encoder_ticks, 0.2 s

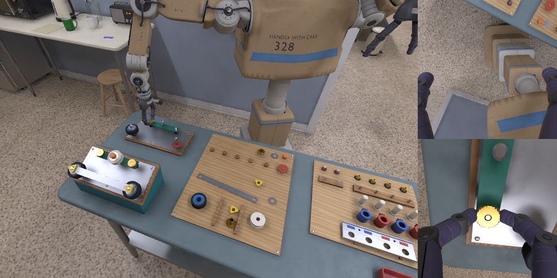R joints 40 107 -108 97 -23 7 104, 47 -636 931, 0 0 -100, 93 -37 0, 22, tips 0 -19 145, 0 20 146. L joints 149 27 -103 113 -84 54 -97, 282 201 1341, 0 0 -100, 0 -100 0, 126, tips 0 75 146, 0 -74 147. Torso joints 663. Base. Camera 915 -449 1653, -70 8 -71, 11 99 0
2507,3264,822,3149,1784,2125,3227,22,0,-19,145,0,20,146,3745,2354,875,3333,1089,2660,940,126,0,75,146,0,-74,147,663,0,0,2048

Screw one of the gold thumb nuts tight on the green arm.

2514,3267,822,3151,1777,2121,3281,7,0,9,131,0,-21,122,3745,2354,875,3333,1090,2660,941,126,0,75,146,0,-74,147,663,0,0,2048
